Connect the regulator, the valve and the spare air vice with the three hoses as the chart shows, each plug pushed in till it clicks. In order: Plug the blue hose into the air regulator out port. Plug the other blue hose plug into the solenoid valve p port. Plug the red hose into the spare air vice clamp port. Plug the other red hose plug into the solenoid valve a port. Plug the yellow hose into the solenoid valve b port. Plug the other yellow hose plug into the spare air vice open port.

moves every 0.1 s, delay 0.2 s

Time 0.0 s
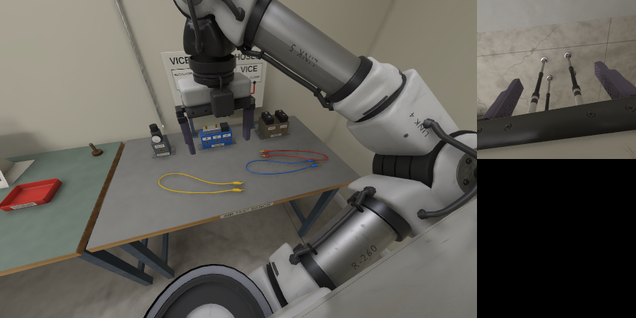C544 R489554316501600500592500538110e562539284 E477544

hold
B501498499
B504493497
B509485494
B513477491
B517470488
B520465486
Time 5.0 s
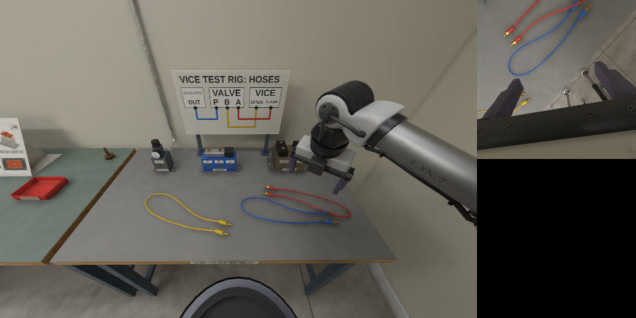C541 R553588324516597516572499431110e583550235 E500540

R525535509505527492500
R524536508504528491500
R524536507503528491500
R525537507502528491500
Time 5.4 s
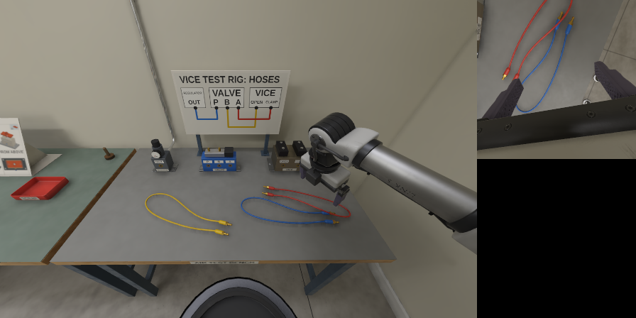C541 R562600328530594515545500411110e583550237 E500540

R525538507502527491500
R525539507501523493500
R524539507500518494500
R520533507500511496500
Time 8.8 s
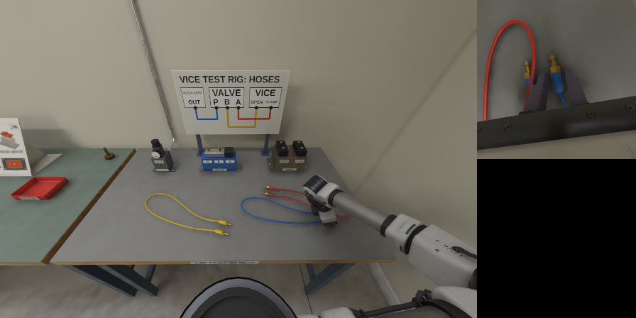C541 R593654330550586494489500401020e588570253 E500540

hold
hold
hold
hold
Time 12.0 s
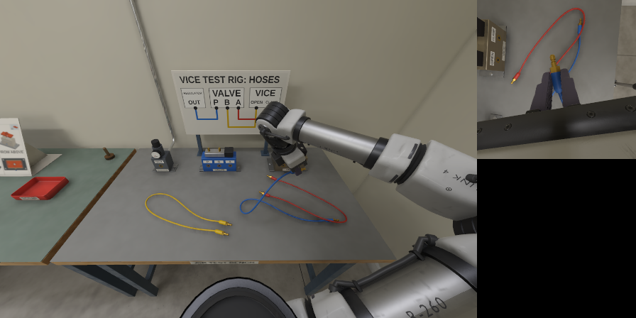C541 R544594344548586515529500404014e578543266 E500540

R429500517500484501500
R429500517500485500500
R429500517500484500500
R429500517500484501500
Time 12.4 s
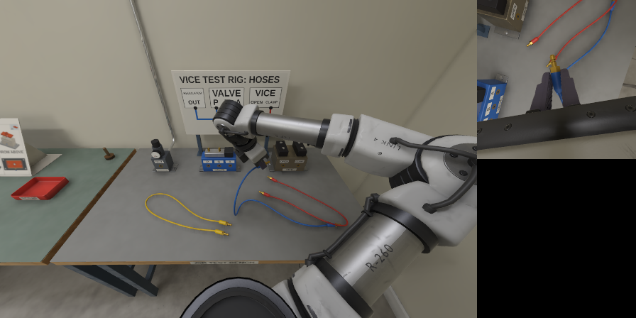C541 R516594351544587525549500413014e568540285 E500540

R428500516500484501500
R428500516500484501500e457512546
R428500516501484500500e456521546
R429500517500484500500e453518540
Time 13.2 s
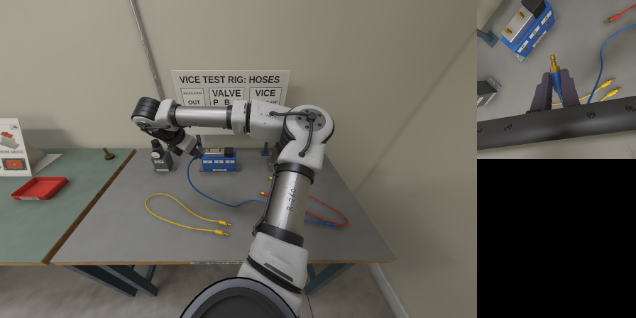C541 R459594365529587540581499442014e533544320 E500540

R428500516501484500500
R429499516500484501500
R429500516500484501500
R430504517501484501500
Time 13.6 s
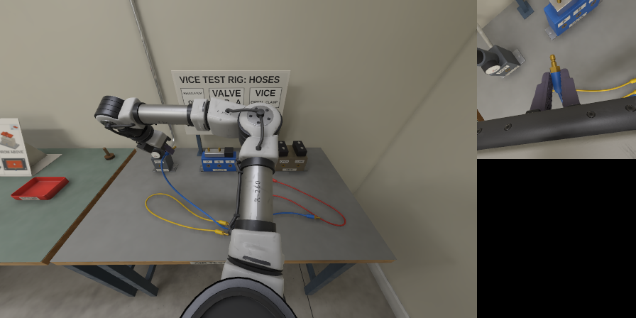C541 R430594371520587546592499461014e511545327 E500540

R433514519501484500500
R440527521501485500500
R455544522501487501500
R472557522501489501500e481538507
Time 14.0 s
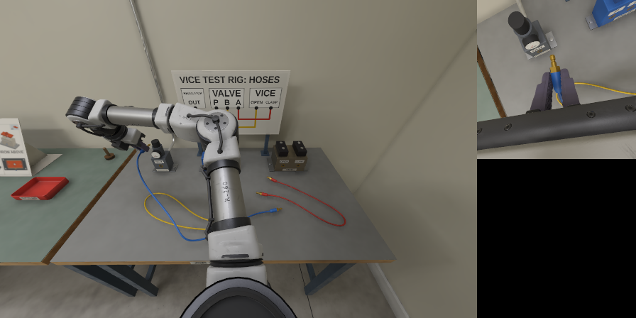C541 R403597378510587548598499481014e488550329 E500540

R487566522500491501500
R496568520500493500500
R500563517
R502556515500498501500
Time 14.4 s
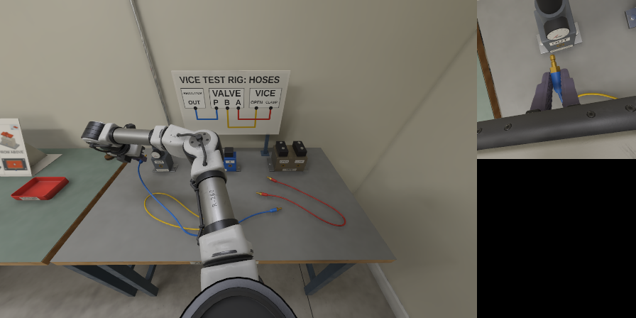C541 R392620386502587549600500496014e477564331 E500540

R502544512500499501500
R502533509
R500517505
R501506502
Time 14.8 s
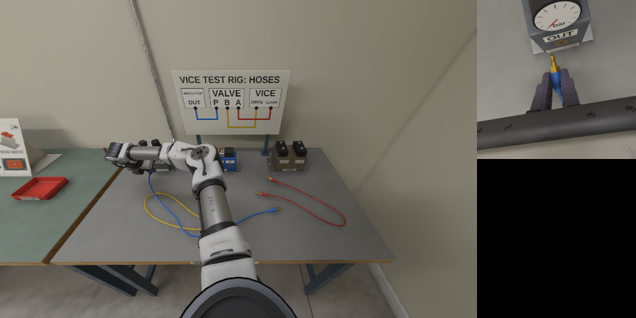C541 R392641391501587549600500498014e476575332 E500540

hold
hold
hold
hold
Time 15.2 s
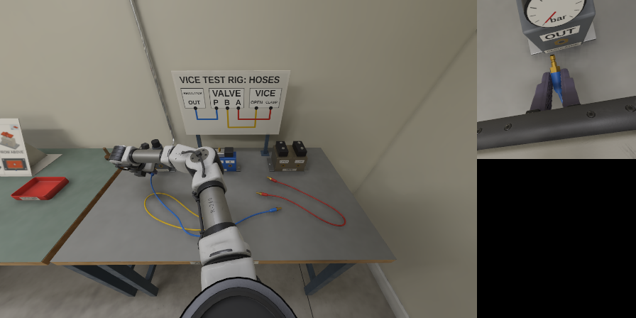C541 R392644392500587550600500498014e476578332 E500540

hold
hold
hold
hold
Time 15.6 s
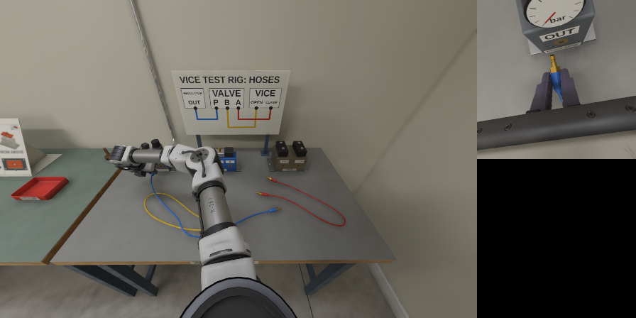C541 R392644392501587549600500498014e476578332 E500540

hold
hold
hold
hold
hold
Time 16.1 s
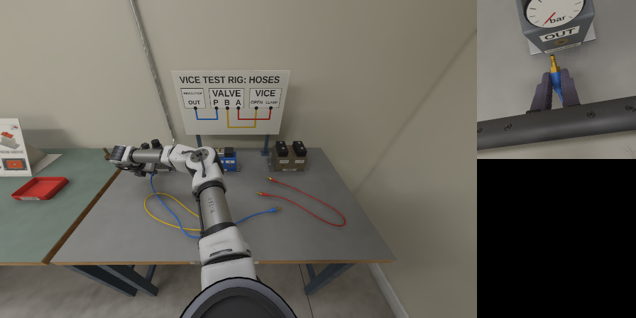C541 R392644392501587549600500498014e476578332 E500540

hold
hold
hold
hold
R504500501500499500500
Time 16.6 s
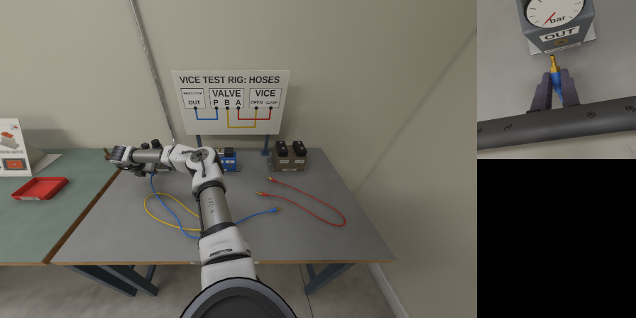C541 R392644392501587549600500498014e476578332 E500540

R507501502
R510501504499499500500
R509501505
R507501507
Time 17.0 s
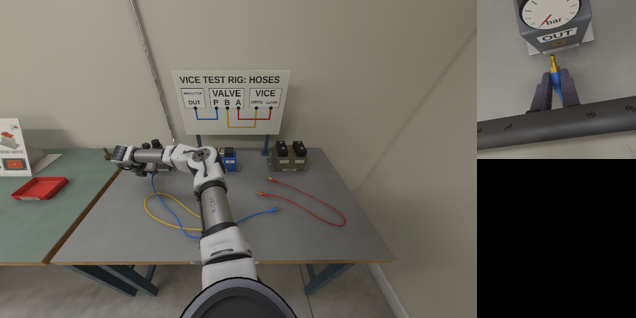C541 R394644393500587550600500499014e477578333 E500540

R503501507
R501500507
R500499507
R500499508
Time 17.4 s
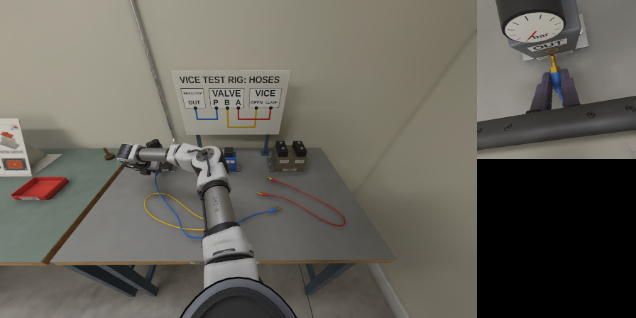C541 R396644395500587549600500500014e479578333 E500540

R499500508
R500500508
R500500509
R500500511
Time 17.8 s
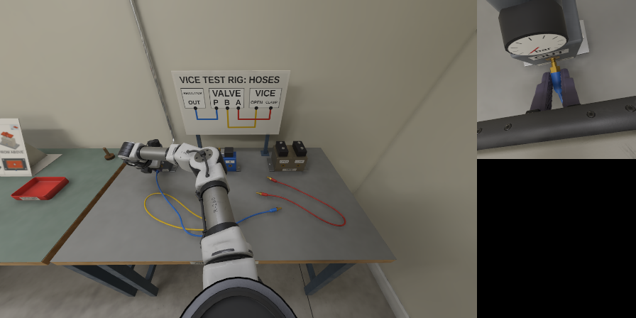C541 R396644398500588548600500500014e478578333 E500540

R499500510
R499500512
R500500513502499500500
hold
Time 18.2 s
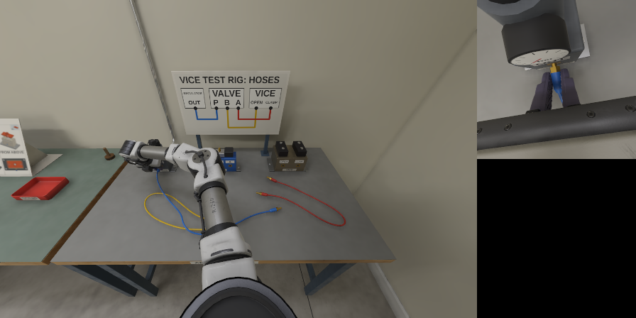C541 R396644400500588547600500499014e476579333 E500540

R500500509
hold
hold
R499500505
R499500502
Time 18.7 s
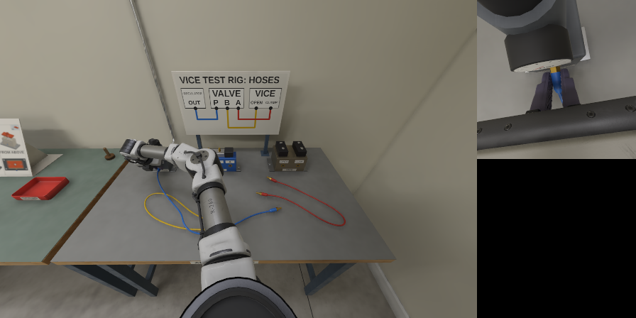C541 R396644401501588547600499500014e475579333 E500540

R499500500
R500500499
hold
hold
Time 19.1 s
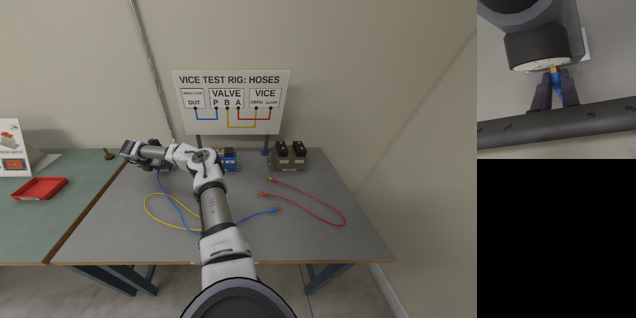C541 R396644401500587549600500500014e477579333 E500540

R499500499500500500514
hold
hold
hold
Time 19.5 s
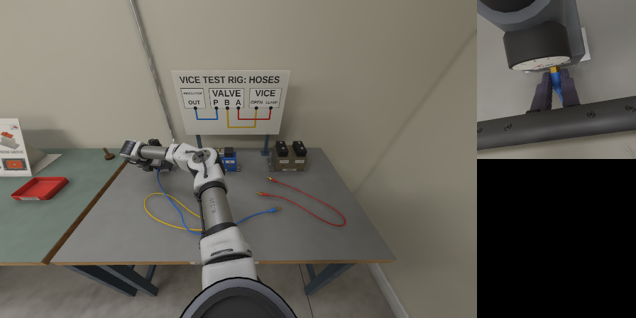C541 R396644401500587549600500500014e477579333 E500540

R501498499
R501488494
R503476486
R513467478500502500500
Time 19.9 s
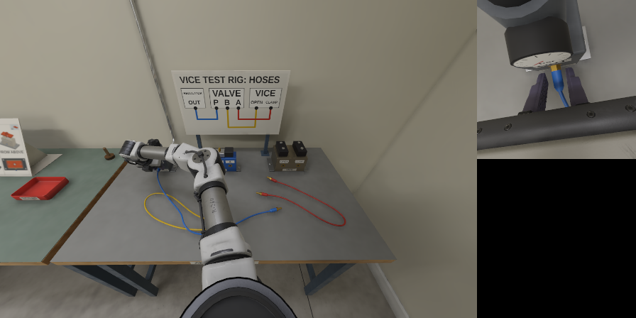C541 R396644400500587549600500500028e477579333 E500540

R527467472500504500500
R544475471499507500500
R556485472499511500500e553483502
R564494474499516500500
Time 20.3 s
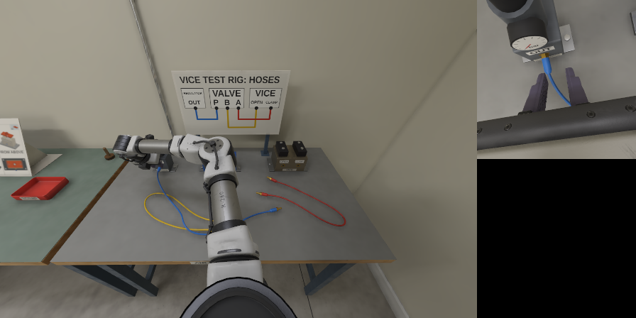C541 R406631389502587549600500496028e490568334 E500540

R566498475500519500500
R568501476500521499500
R568501476499522499500
R568501476499523500500
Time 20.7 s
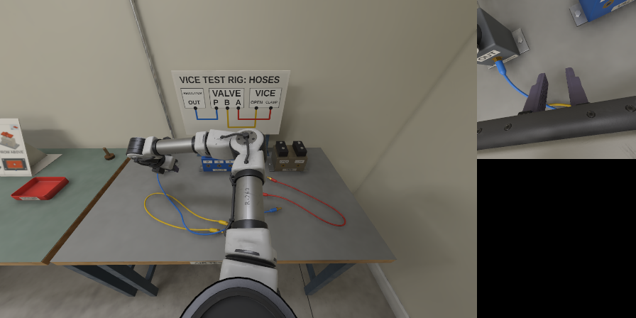C541 R431629379513587548596501472028e511563332 E500540

R568501476499523500500e546495487
R568501476500522499500e547495484
R568501475499522499500e545497482
R568501475499522500500
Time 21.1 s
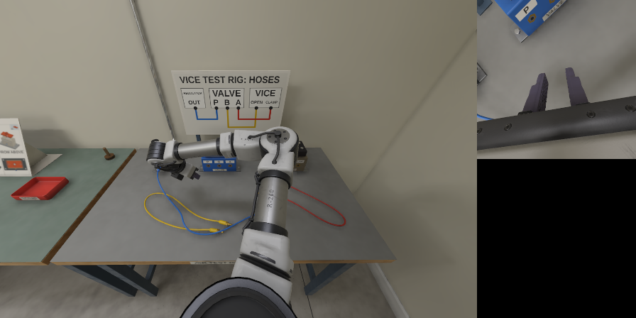C541 R455629370525587542585500448028e525560329 E500540

R568501475500522500500
R567501475500522499500
R567501474500523499500
R567501474499523500500
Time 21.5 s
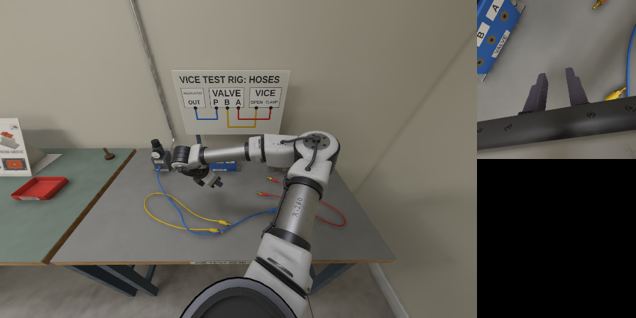C541 R484629359538587532564501423028e547558317 E500540

R567501474499522500500e543498461
R566502475499520500500e541499458
R564504476500517499500e538500456
R556510479500512499500
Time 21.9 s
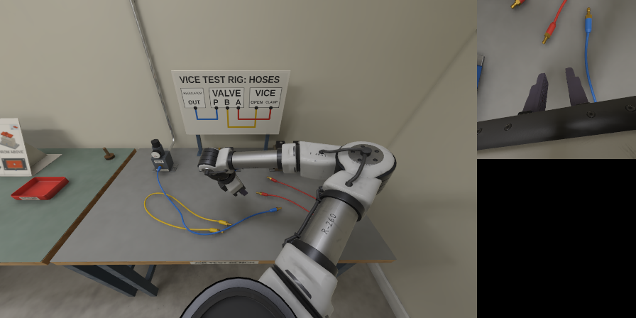C541 R511630349545587519539500408028e564557302 E500540

R546517482500508499500
R528523489
R512523495
R502515499
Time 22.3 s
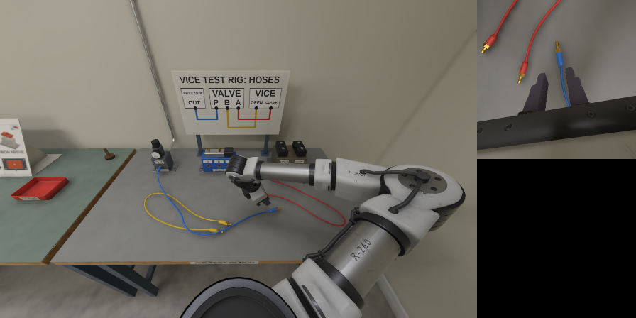C541 R528634342548587514527500404028e573557290 E500540

R500506500
hold
hold
R507507503500501500500
R515515506
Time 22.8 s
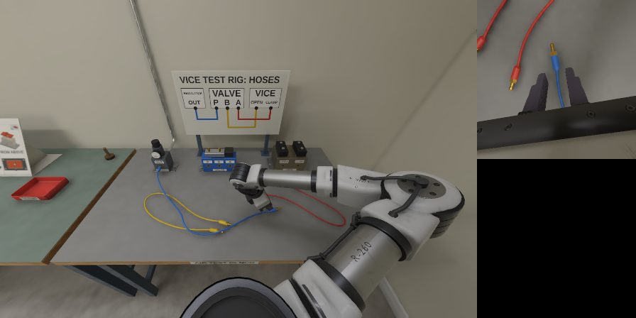C541 R530640341548586514527500404028e575560288 E500540

R520522507
R519524507
R514524505500500501500
R509522503
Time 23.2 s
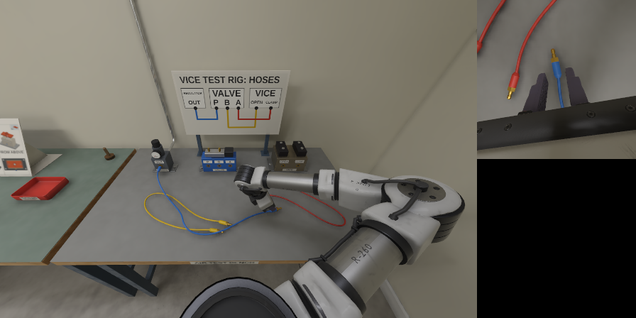C541 R535646343548587513526500403028e576564287 E500540

R504517501500500500500
R501511500
R500506500
hold
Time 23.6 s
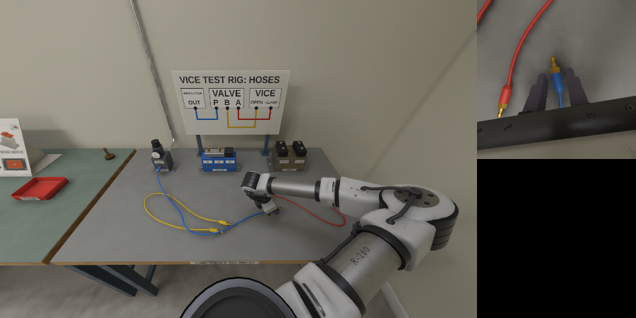C541 R539653344548587513526500403028e577567287 E500540

hold
R500500500500500500472
hold
hold
hold
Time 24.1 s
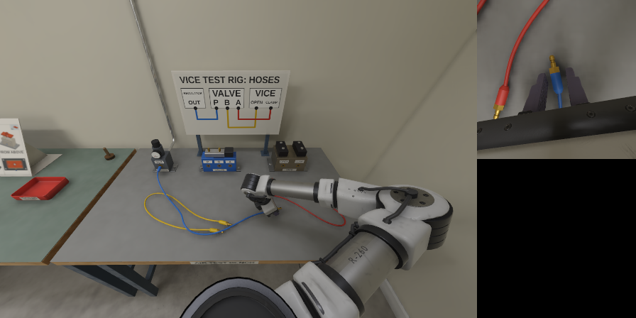C541 R539655344548587513526500403028e577568287 E500540

hold
hold
hold
hold
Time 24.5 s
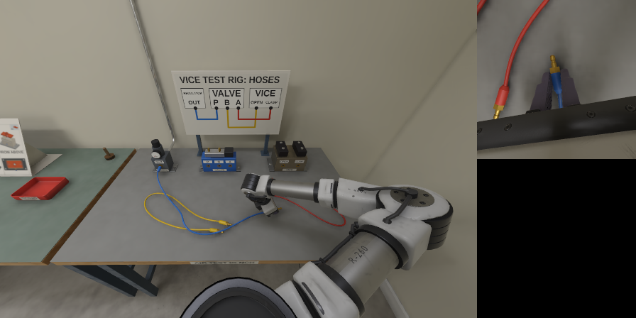C541 R539655344548587513526500403014e577568287 E500540

R496488502e499496500
R490474505e497490502
R481462510500496500500
R472459514500491500500
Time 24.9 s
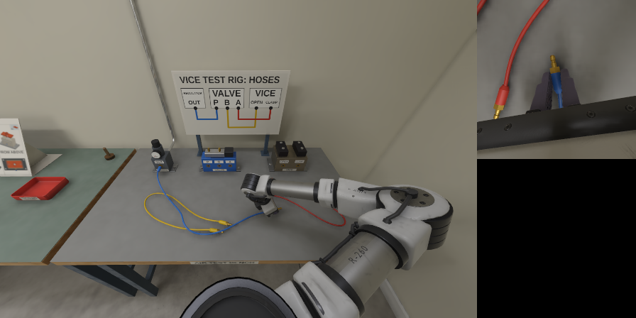C541 R538653344548587513526500403014e577567287 E500540

R460465520500483500500
R450473524500477500500
R443484525500473500500
R441492525500471500500e477501530
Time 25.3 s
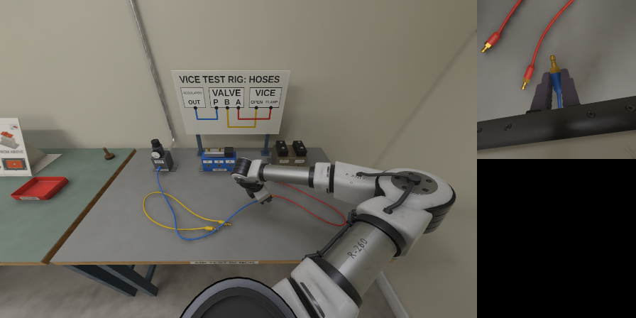C541 R528638350546587519537500407014e573559291 E500540

R440498525500471501500
R440500525500471501500
R440500525500471501500
R440500524500471500500
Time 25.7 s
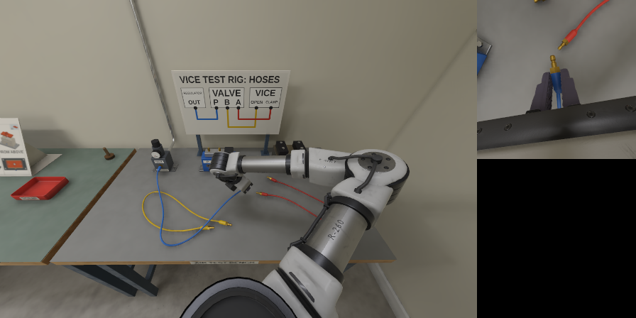C541 R505634360536587534569500428014e563559304 E500540

R440500524500471500500
R440502525500471501500
R442506528500472501500
R447510532500475501500e473517521
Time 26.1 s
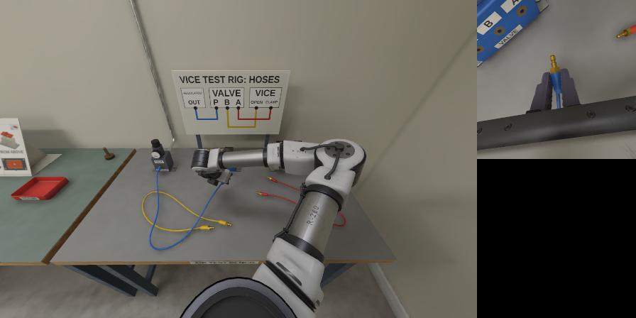C541 R481634370520587545592499461014e552560314 E500540

R459517534501481500500
R474522534501488500500
R489523529
R497518523
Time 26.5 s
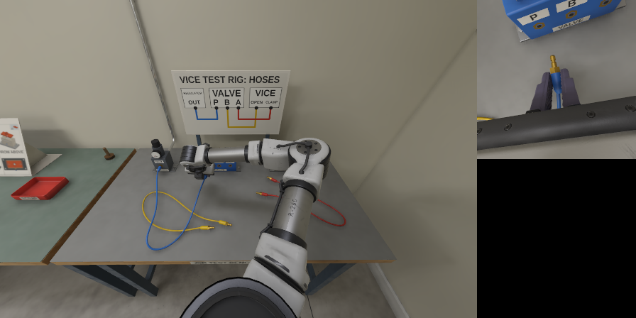C541 R460638382503587549600500494014e541565323 E500540

R501511512500500501500
hold
hold
R501500500
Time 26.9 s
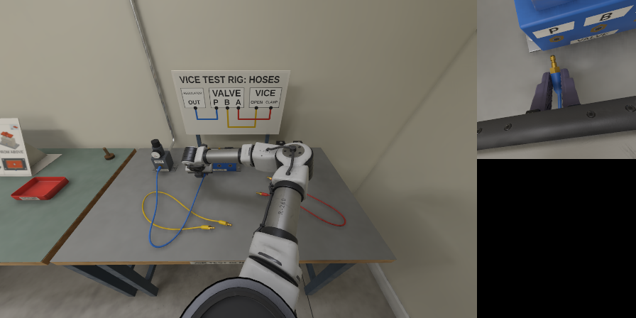C541 R457645391501587549600500499014e536571326 E500540

hold
R502500502
R504498504500499500500
R506498506500498499500
R506498507500498499500
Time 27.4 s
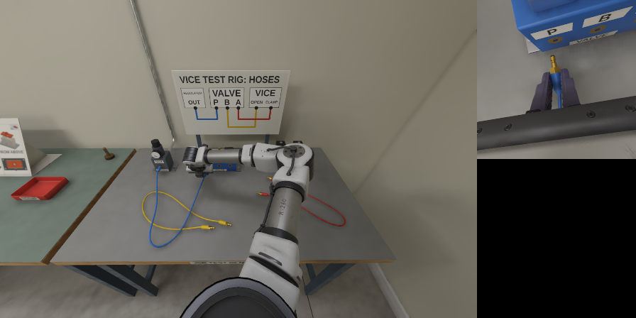C541 R457645392500587549600500499014e537571326 E500540

R505498508
R503499508
R501499507
R500500507
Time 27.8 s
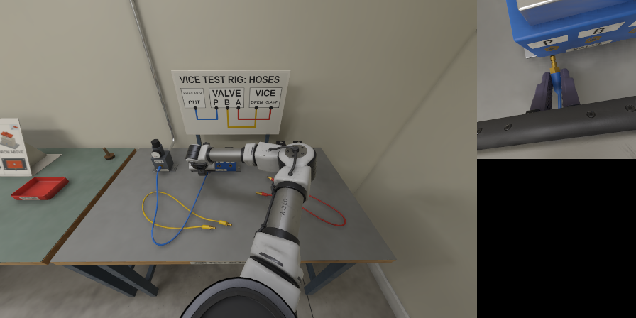C541 R459644394500587549600500501014e537570326 E500540

R500500508
R500500508
R500500508
R501500509
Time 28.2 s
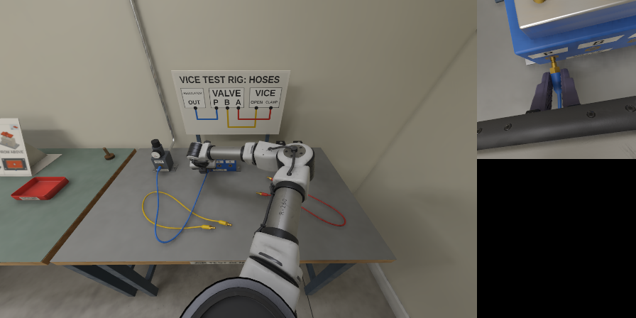C541 R460644397500587549600500501014e537571326 E500540

R501501510
R501501509
R501501511501500500500
R501501514
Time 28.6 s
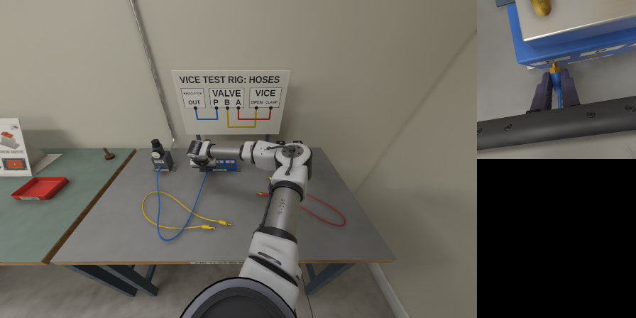C541 R460644400500587548600500501014e536571327 E500540

R501501514
hold
hold
R501501506
